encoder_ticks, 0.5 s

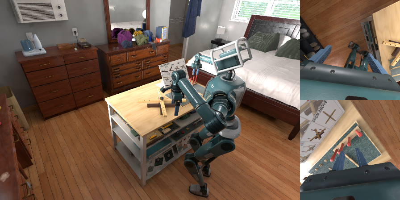R joints 105 94 -102 70 -92 92 37, 311 -679 166, 0 0 -100, -88 -48 0, 34. L joints 167 75 -132 112 -61 115 -121, 309 382 387, 0 0 -100, 39 -92 0, 110. Torso joints 375. Base. Camera 163 1202 978, 29 -78 -55, -93 -36 3
3241,3123,882,2848,1004,3096,2470,34,3952,2905,549,3318,1353,3360,672,110,375,0,0,2048

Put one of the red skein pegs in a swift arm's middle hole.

3199,3087,868,2677,1034,3046,2329,34,3952,2906,549,3318,1353,3360,672,110,375,0,0,2048
